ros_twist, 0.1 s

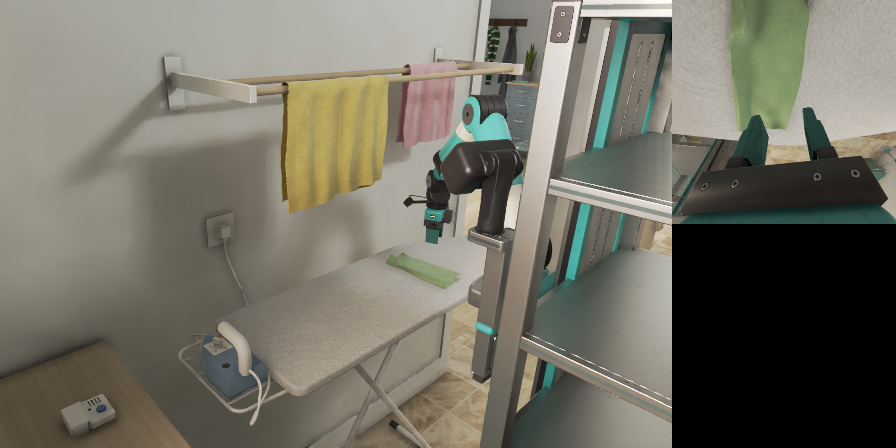R 615 -303 997, 2 -3 -100, 38 -92 4, 45. Camera -253 935 1627, 68 -63 -37, -68 -74 2

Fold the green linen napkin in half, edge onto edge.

twist: {linear: {x: -0.171, y: -0.006, z: 0.074}, angular: {x: 0.14, y: 0.01, z: -0.79}}
gripper: {position: 0.045}
